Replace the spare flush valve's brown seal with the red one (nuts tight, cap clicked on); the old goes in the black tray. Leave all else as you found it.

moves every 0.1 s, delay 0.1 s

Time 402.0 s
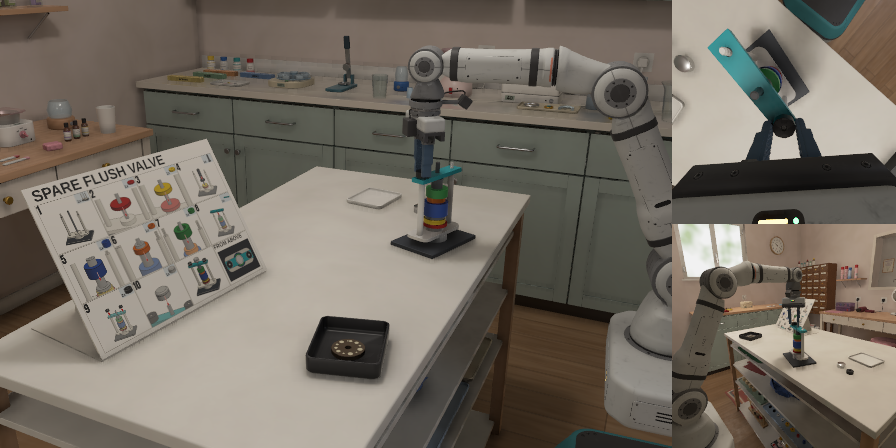C520 R548604604501600502526502403029e636553577

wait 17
R500500500500509500500
R500500500500525500500
R500500500500537500500
R500500500500541500500
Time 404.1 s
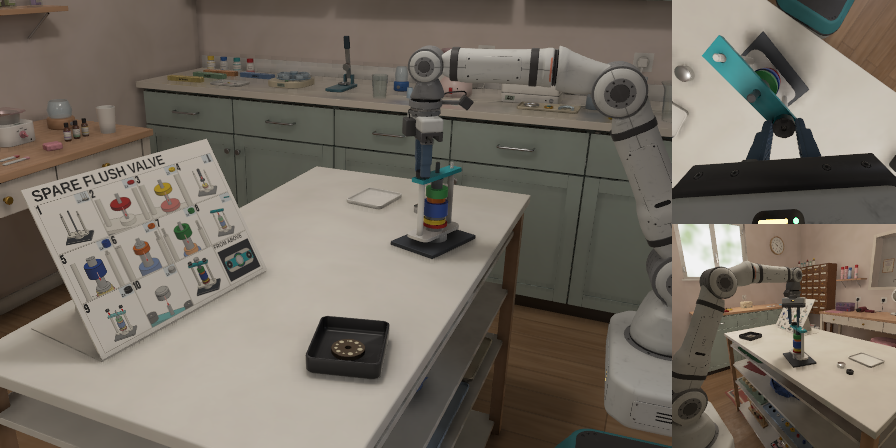C520 R548604604501600502510502401029e636553577

R500500500500541500500
R500500500500541500500
R500500500500541500500
R500500500500541500500
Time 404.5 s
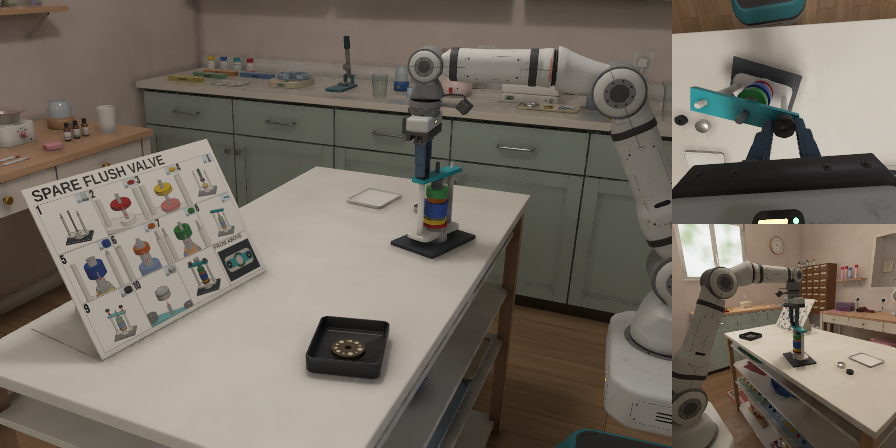C520 R548604604502600501453502412029e636553577

R500500500500541500500
R500500500500541500500
R500500500500541500500
R500500500500542500500
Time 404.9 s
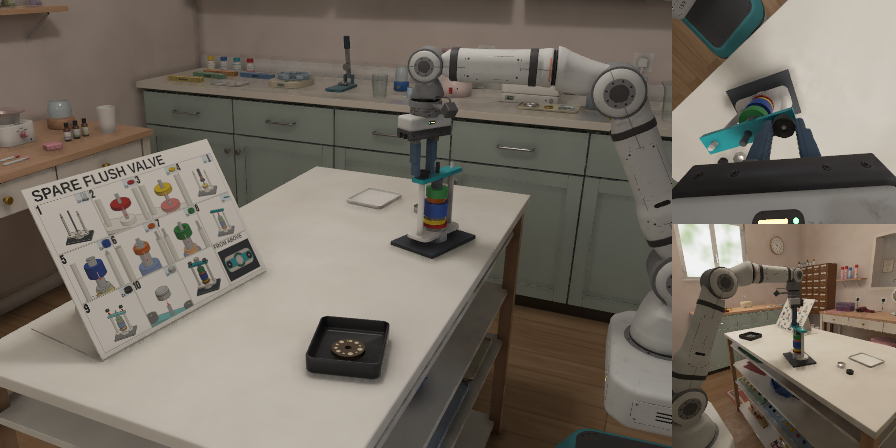C520 R548604604502600499412502453029e636553577

R500500500500542500500
R500500500500541500500
R500500500500541500500
R500500500500541500500
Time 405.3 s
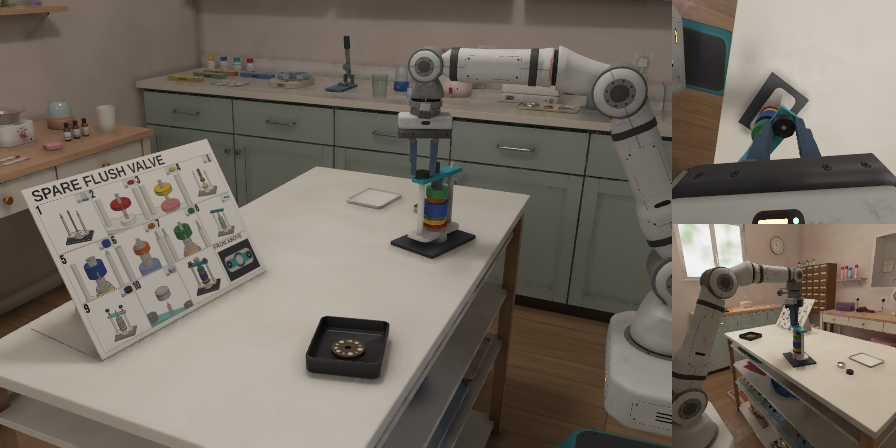C520 R548604604501600498401502512029e636553577

R500500500500541500500
R500500500500541500500
R500500500500541500500
R500500500500541500500
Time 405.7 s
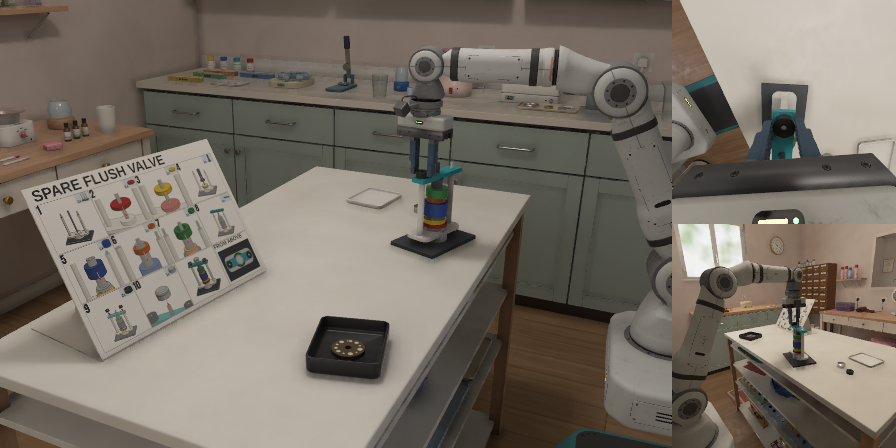C520 R548604604500600498424502565029e637553577

R500500500500541500500
R500500500500533500500
R500500500500517500500
hold
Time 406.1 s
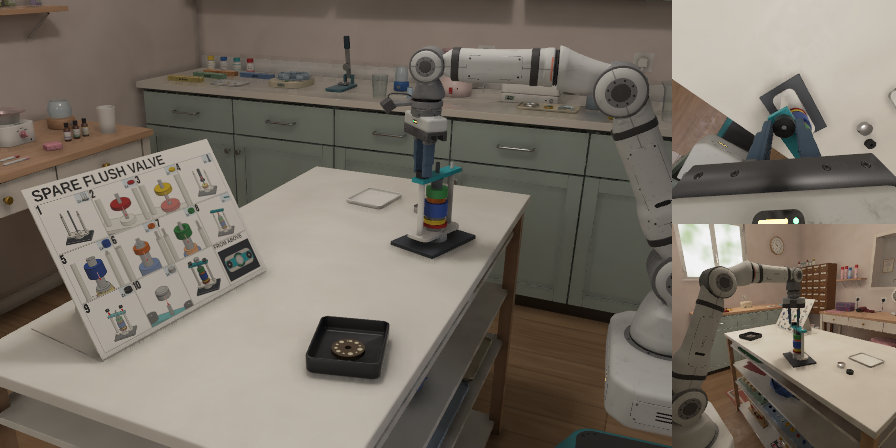C520 R548604604499600498470502595029e637553577

hold
R500500500500500500516
hold
hold
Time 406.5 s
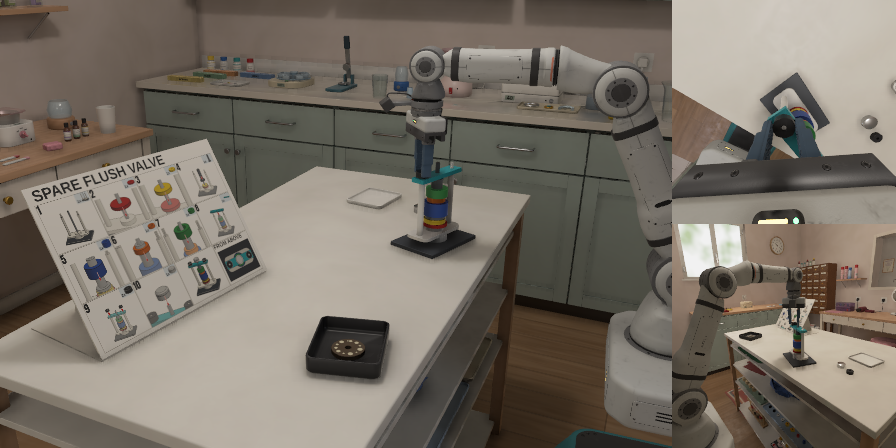C520 R548604604499600498474502597031e637553577

hold
hold
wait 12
R500500500500493500500
R500500500500481500500
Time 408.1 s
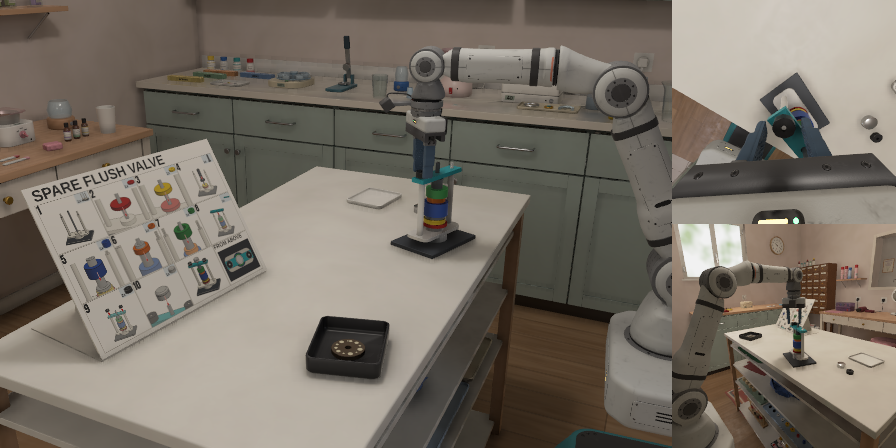C520 R548604604499600498474502597045e637553577

R500499500500472500500
R500499500500468500500
R500500500500468500500
R501500500500468500500
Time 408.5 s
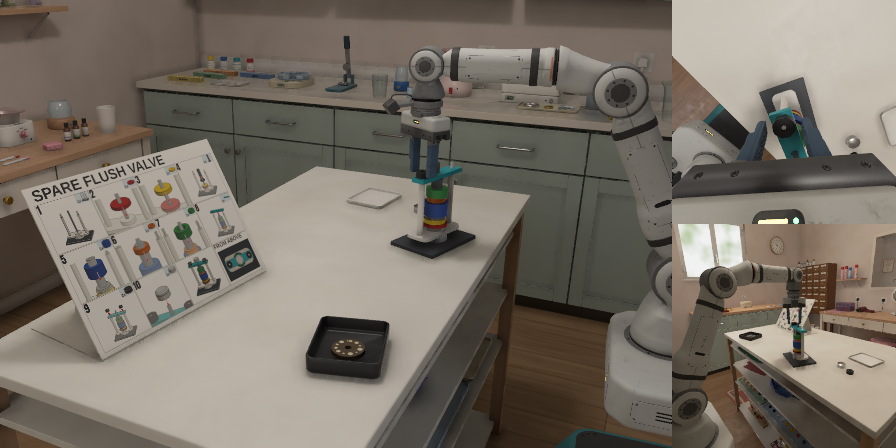C520 R548604604500600498442502582045e637553577

R501500500500468500500
R500499500500468500500
R500500500500468500500
R500500500500468500500
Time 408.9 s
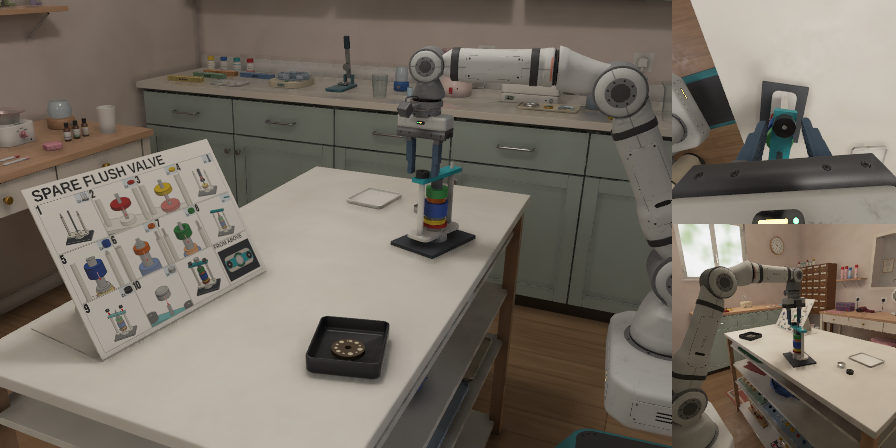C520 R548604604501600498412501547045e637553577

R500500499500468500500
R500500499500468500500
R500500500500468500500
R500499501500469500500
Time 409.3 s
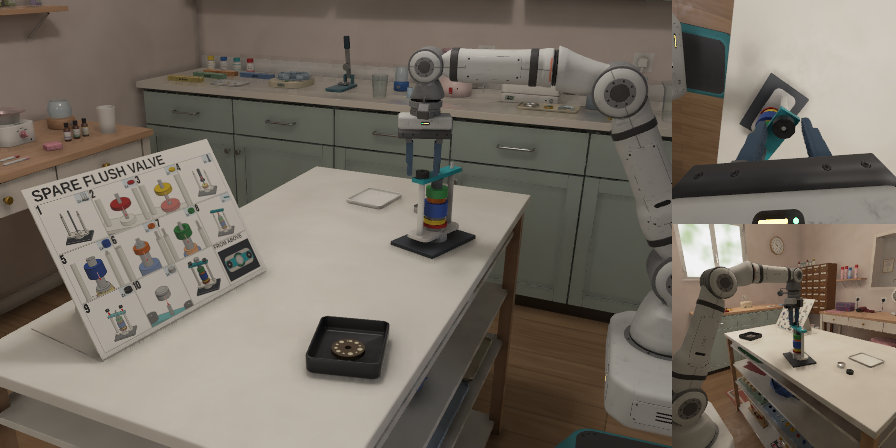C520 R548605604501600498400501502045e636553577

R500499501500469500500
R500500500500468500500
R501500500500468500500
R500500500500468499500
